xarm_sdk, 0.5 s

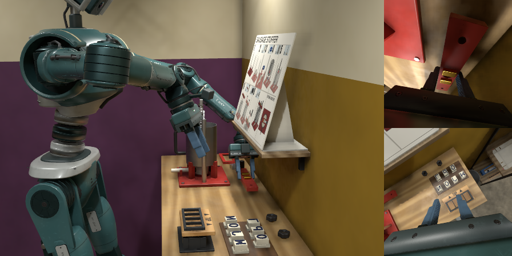R 425 -188 1041, 41 -6 -91, -15 -99 0, 40. L 555 236 835, 8 -48 -88, 99 17 0, 40. Base. Camera 504 -1284 1326, -10 98 -20, 100 9 -1
right.set_servo_cartesian([425.3, -187.7, 1041.2, -180.0, -24.6, -8.7])
right.set_gripper_position(306)
left.set_servo_cartesian([554.7, 236.2, 834.7, 179.8, 28.9, 99.4])
left.set_gripper_position(307)
base.move(0.0, 0.0, 0.0)

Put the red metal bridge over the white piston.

right.set_servo_cartesian([425.0, -187.8, 1041.3, -180.0, -24.6, -8.7])
left.set_servo_cartesian([548.9, 244.4, 853.8, 179.7, 29.1, 99.4])
left.set_gripper_position(230)
